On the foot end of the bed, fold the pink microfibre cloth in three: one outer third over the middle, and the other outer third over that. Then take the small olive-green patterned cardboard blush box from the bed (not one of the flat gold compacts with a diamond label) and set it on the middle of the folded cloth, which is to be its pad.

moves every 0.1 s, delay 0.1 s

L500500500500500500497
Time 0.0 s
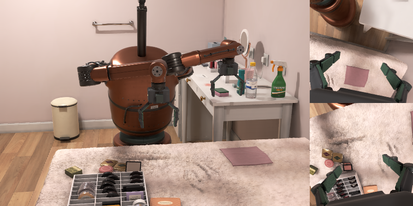C517 R506651659500600500599500511138e424598693 L599641752500600500599500511138e524588709

R497500500499499500500 L499501498
R491501500498498499496 L499504495500500500490
R480502498496497498500 L498508487
R468503496493495497491 L497513479500500499484
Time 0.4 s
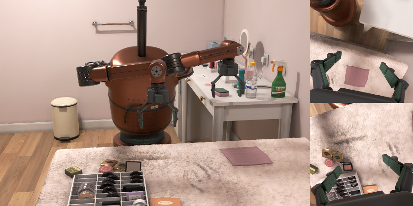C517 R505651659500600499599500512136e423598693 L599642751500600500599500511129e524589709

R456505494491493496500 L496519470
R445507493489491495495 L494524463500499498481
R439508493487489494500 L494527458
R435509493486489493494e417509525 L493528456500499498483
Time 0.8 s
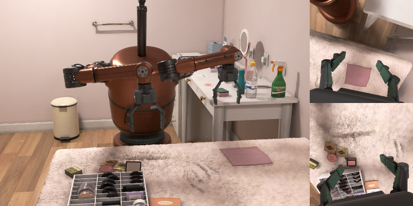C517 R491653656506599488598497520125e407600694 L598648741501600501599499511107e519596709

R434509493486489493500 L493528455
R434508493486489494494 L493529456499499498481
R434508492486488494500 L494529455
R435508492486488494494 L494529455499499498482e481520507
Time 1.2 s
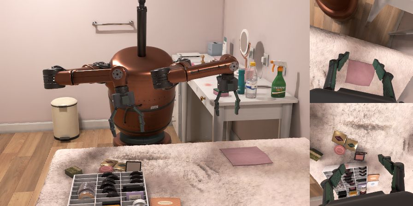C517 R469656653516595474594493533116e379604703 L596658727503600501599497512085e511606710

R435509492487489494500 L494529455
R435509493487489494493 L494528455499499498482
R435512493486489494500 L493529456
R436516493486489494492 L494529456499499498481
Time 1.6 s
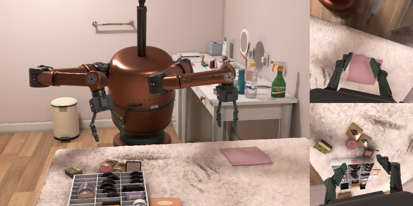C517 R448659650527589463588493546106e356606719 L594667712505600502599495514064e505613712

R437520493486489494500 L494529456
R439523493487490494491 L494529455499499498483
R440526493487490494500 L494529455
R440528494487490494493 L494529455499499498485e500513501
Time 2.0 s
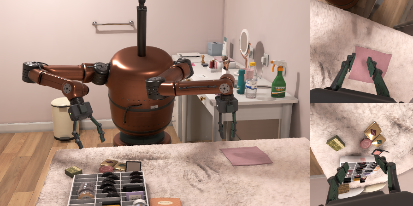C517 R428666648538580454581495558093e341604740 L592677697506600502599493515041e503619713

R443527494487490494500 L494527458e502510500
R448524495488491495500 L495524462499500499494
R458518495490493496500 L496519469499500499500
R469513496493496498500 L498514477
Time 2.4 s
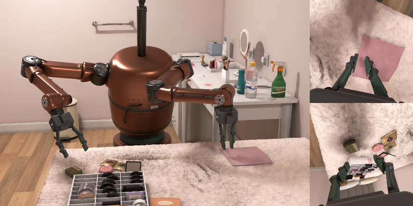C517 R410675646549570449574498567089e336600753 L590686684508600502599492515026e504623713

R481507497496498499500 L499509486
R490504499498499500500
L500501498
hold
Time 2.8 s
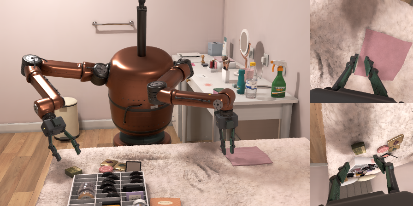C517 R404677644552567446572500569089e335599756 L590689679508600502598492515026e505625713

hold
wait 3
R501499501
L501499501
hold
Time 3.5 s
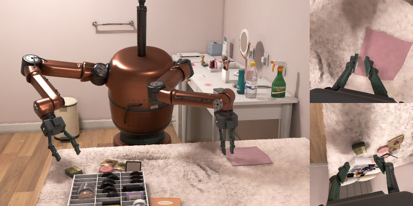C517 R404677645551567446572500569089e335598756 L590689679508600501598492515026e505625713

hold
L500499500
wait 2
L500501501
L501505502
L502510503
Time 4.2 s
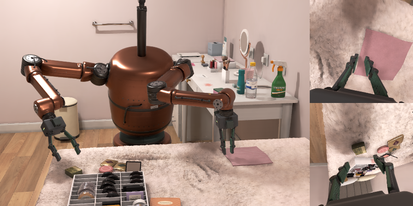C517 R404677645551567446572500569089e335598756 L590688679508600501598492515026e505625713

L503514504
L503515504501500499500
L502513503
L501509502
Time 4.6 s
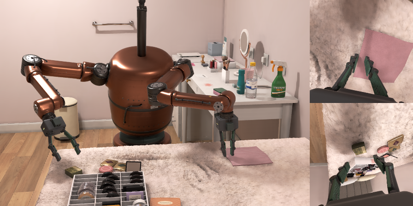C517 R404677645551567446572500569089e335598756 L591692680509600501598491515026e505627713

L500505501
L500504501
L500504501
L501504501500500501495
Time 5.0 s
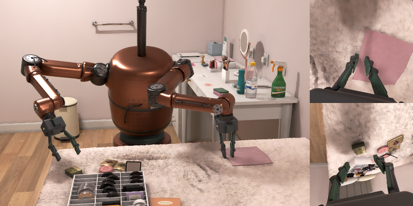C517 R404677645551567446572500569089e335598756 L591694680509600502598490515026e505629713

L501503501
R501499500 L502503501500500501490
L503503501500500500500
L502502501500500500493
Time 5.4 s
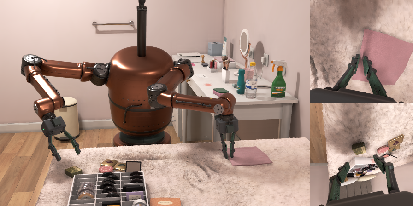C517 R404677645551567446572500569089e335598756 L591694681509600502598491515016e505629713

L503503501
L503503501500500500495
hold
L502502500
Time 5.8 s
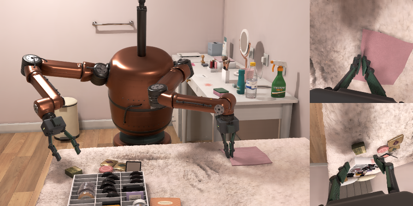C517 R404677645551567446572500569089e335598756 L592695681510600502598490515006e506629713

L503503501
hold
L503503501500500501495
hold
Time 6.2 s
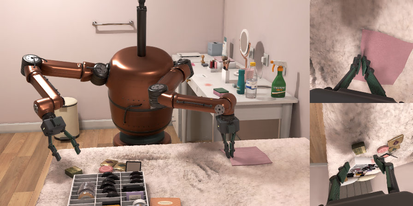C517 R404677645551567446572500569089e335598756 L593695681509600502598490515006e506629713

hold
hold
L502500500500500501500
L504498501500500503500
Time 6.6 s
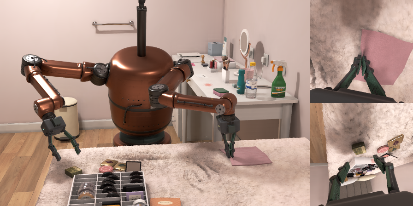C517 R404677645551567446572500569089e335598756 L593695681509600501598491515004e507629713

L507495501499500507500
L509490502498500511500
L512487502497500515500
L514485502497500518500
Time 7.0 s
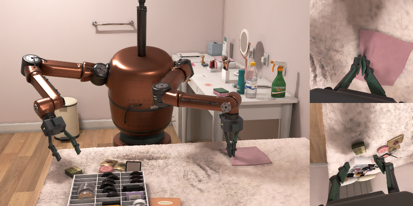C517 R404677645551567446572500569089e335598756 L595693681501600500599499515004e511627711

L517486502497500521500
L518488503497500523500
L519490504497500523500e567478489
L519492503496500523500e570476493
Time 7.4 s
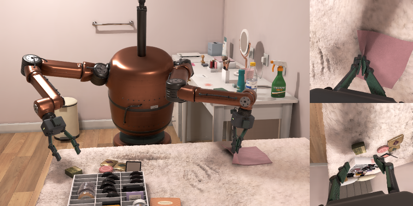C517 R404677645551567446572500569089e335598756 L600689682479598497596522515004e528620706

L519494503496500523500e571474498
L520496503496500523500e574476503
L520498503496500523500e575483508
L520501503496500523500e574493513
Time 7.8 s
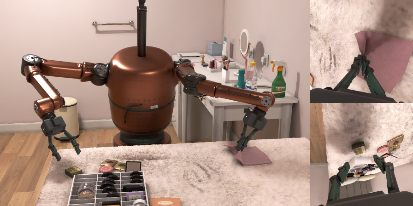C517 R404677645552567446572500569089e335598756 L606687683454589494588546513004e550613704

L520504503496500522500
L519505503496499521500
L518506503497499518500
L515506502497499516500
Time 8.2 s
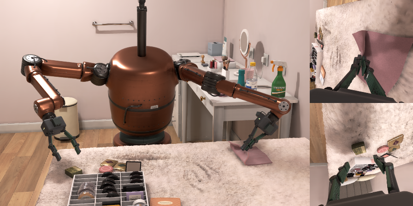C517 R404677645551567446572500569089e335598756 L613688684434574491574567511004e574612709

L512505502498500511500e538510518
L508503502498500508500e527505514
Le515500508
L502500500499499502510
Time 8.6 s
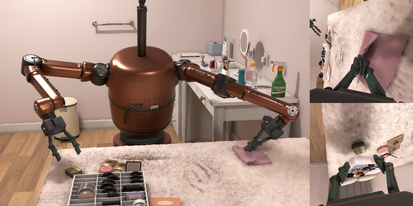C517 R404677645551567446572500569089e335598756 L616690684425565489564576510004e588617716

L501500500500500500505
L500500500500500500519
L502498501500500499500
L506495501500500498530
L513491502501500495500
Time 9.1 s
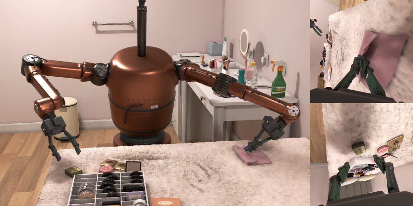C517 R404677645551567446572500569089e335598756 L617690684424565489564576510004e589617717

L519488503501500491500
L524485504502500486500
L526483504502500482500
L524486504503500479500
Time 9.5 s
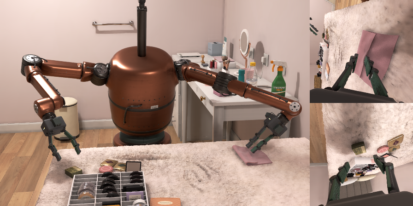C517 R404677645551567446572500569089e335598756 L622687685430571490570571510031e589614716

L521491503503500478500
L517497503503500477500e466489485
L515500503503500477500e462492485
L513503502503500477500e459496486
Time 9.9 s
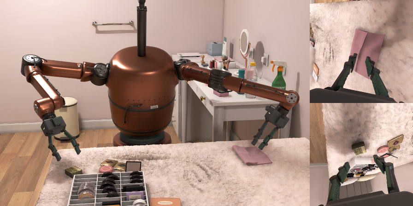C517 R404677645551567446572500569089e335598756 L629684686449585492585552513034e581609712

L513505503504500477495
L514510502504500477500
L514513503504500477494
L513515502503500481500
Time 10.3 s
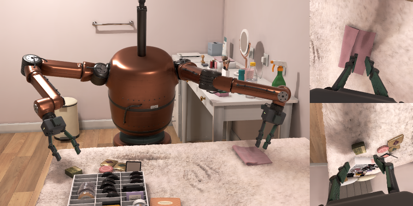C517 R404677645551567446572500569089e335598756 L634685687472596495595528514029e568609708

L510513502502501485500
hold
L503504501
hold
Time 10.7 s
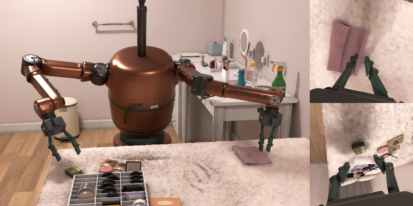C517 R404677645551567446572500569089e335598756 L637690688490600498598510514026e559614706

hold
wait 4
L499500500
hold
hold
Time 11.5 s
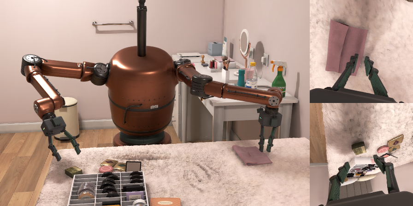C517 R404677645551567446572500569089e335598756 L637690688491600499599509514026e559615706

hold
L500500500
L499503500500499500500
L498507500
L496511499
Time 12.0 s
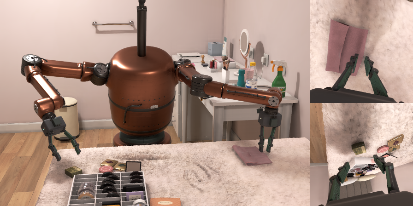C517 R404677645551567446572500569089e335598756 L637690688491600498599509515026e558615706

L496512499
L497509500
L499506501
L500504501
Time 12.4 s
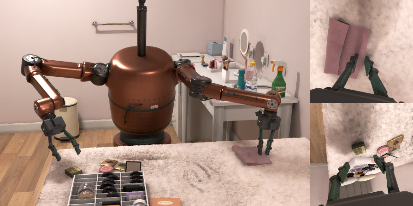C517 R404677645551567446572500569089e335598756 L636694687491600498598509515026e557617705

L500504500501499499495
L499504500
L498503500501500500490
L498502500500500500500
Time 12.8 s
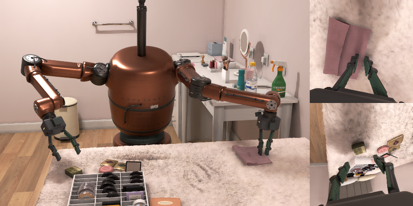C517 R404677645551567446572500569089e335598756 L636694687492600499598508516020e557618705

L498502500500500500493
L498502500
L498502500500500500495
L498502500
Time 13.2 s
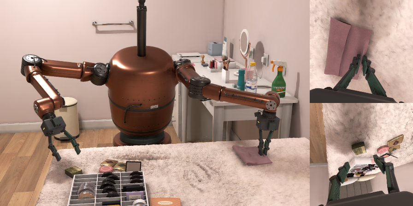C517 R404677645551567446572500569089e335598756 L635695687491600499598509516009e556618705

L498502500
L498502500
L497502500500500499495
hold
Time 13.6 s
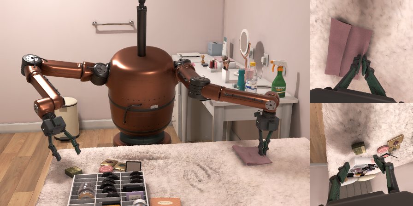C517 R404677645551567446572500569089e335598756 L634695687491600499598509516006e556618705

hold
hold
hold
L498499500500500499500
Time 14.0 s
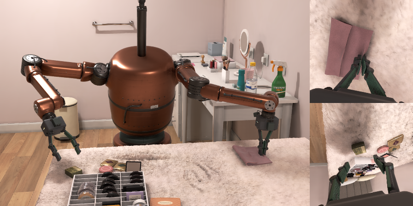C517 R404677645551567446572500569089e335598756 L634695687492600499598508516004e555618705

L496498500501500497500
L494494499501500494500
L491490499502501491500
L488486498502501487500
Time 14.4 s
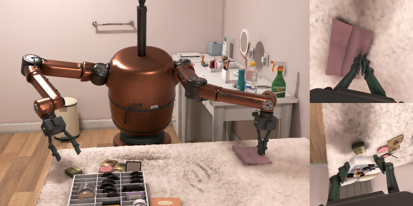C517 R404677645551567446572500569089e335598756 L633694687496600499599504516004e552618705

L486484499503501484500
L483484498503500482500
L482485498503500481500
L480486497503500480500
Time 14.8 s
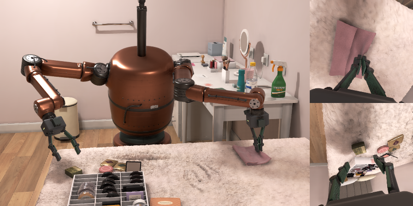C517 R404677645551567446572500569089e335598756 L628689686513599502598487515004e537620705

L479488497503500479500e439520515
L478490497503500478500e441524519
L478493497503500478500e444527522
L478496498504500479500
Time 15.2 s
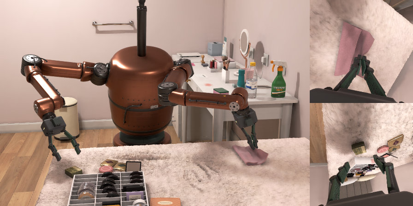C517 R404677645551567446572500569089e335598756 L621685685536593505592464514004e518626708

L477499497504500480500
L477501497503500480500
L478502498503500481500e461528529
L484502501502498483500e465498520
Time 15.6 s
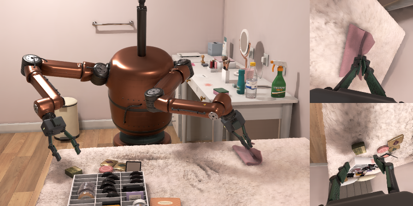C517 R404677645551567446572500569089e335598756 L614685684556583509582444512004e502636716

L485503499502499487500e470467510
L487503498501500490500e476457505
L486504496501502491500e481464505
L487505498502501490500e484471506
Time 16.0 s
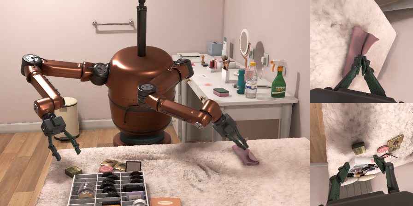C517 R404677645551567446572500569089e335598756 L609685684567573511572432512004e492631721

L487506497501501490500e487474506
L488505497501501492500e490481505
L491504497500501495500e493489504
Le496496502
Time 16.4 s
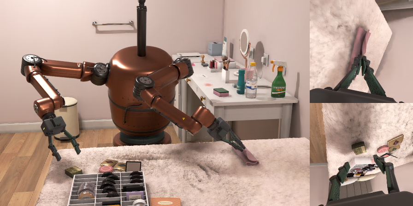C517 R404677645551567446572500569089e335598756 L605687683574566512565425510004e487622723

L498501499500500499510
L500499500500500499504
L500499500500500500514
L498498500
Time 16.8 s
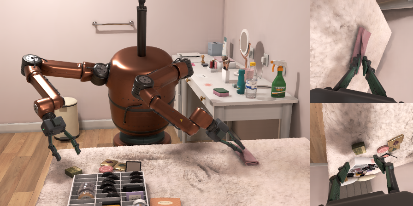C517 R404677645551567446572500569089e335598756 L604688682575565512564424510013e486621723

L495496500500500502518
L489493499500500504500
L484489498499500507520e497475501
L479485497498500511500
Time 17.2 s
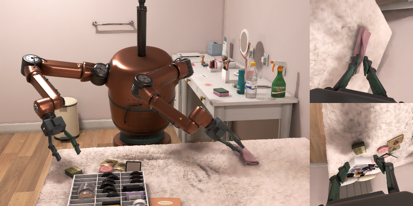C517 R404677645551567446572500569089e335598756 L602686682574567511566425510019e485620724

L476481497498500515500e502456499
L478477498498500519500e507453497
L482473498497500521500e513450495
L488471498497500522500e520450492
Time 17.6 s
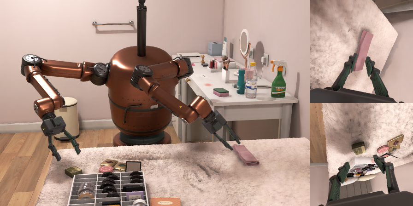C517 R404677645551567446572500569089e335598756 L595680681562578509577437511034e485608724

L492470498497500521500e521454493
L495475499498500517500e521464493
L497480500498500513500e516476495
Le510486497
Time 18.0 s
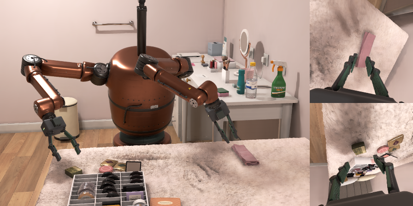C517 R404677645551567446572500569089e335598756 L592671681544590507589456513034e491593722

L500494500
hold
hold
hold
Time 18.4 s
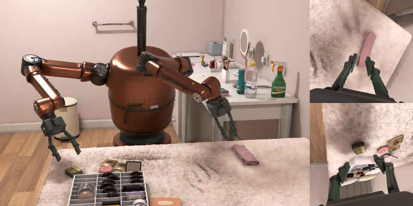C517 R404677645551567446572500569089e335598756 L592669680540592506591460514034e493590721

hold
hold
L501500501
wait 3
R500500500500500500497 L501500501
R501503499 L504498503500500501500
R503508498 L507496507500500502500e504502497
R506516496 L514491513500500504500e508500495
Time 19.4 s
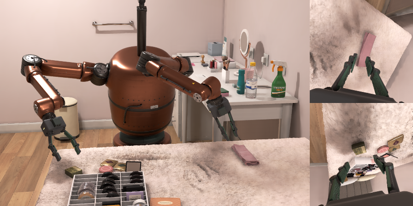C517 R404677644551567446572500569089e335599756 L592669681540592506591460514034e494589721

R508523494500499499500 L521488520500500505500e515497492
R508527493500499499493 L528483526499500507500e521493490
R508526493 L532481531499501508500e528486489
R506524494 L535479533499501509500e534477490
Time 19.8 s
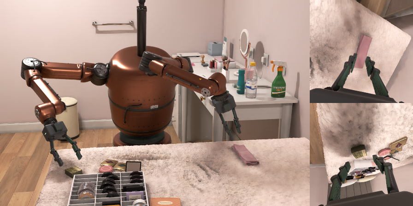C517 R406684643552567447571499570082e336603752 L598666686535594506592465514034e498588719

R505522496500500500496 L536478533499501509500e539469492
R503518496 L536478533499501509500e545464494
R503513498500500500484 L536479534499501509500
R502507498 L535479534499501509500
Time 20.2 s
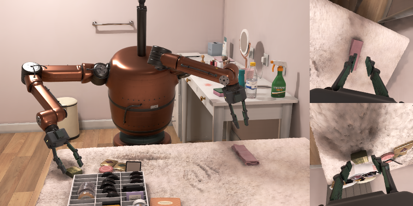C517 R408691641553567447571499570075e336608748 L609659697526597504596474513034e510580716

R501503500500500501471 L536478535499501509500
L536478534499501509500
R500500500500500500482 L536478534499501509500
L536479534499500509500e553473508
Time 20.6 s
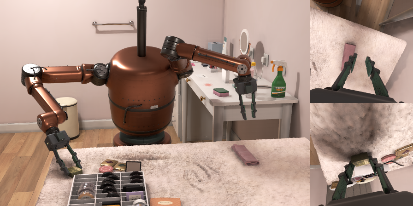C517 R408693641552567447571500570054e337610748 L621652708515599502598485512034e526569716

R500500500500500500500 L535479533499500508500e553473512
R500497500 L533480531500500508500
R500492500 L529482528500501507500
R502481501 L522486522500501505500
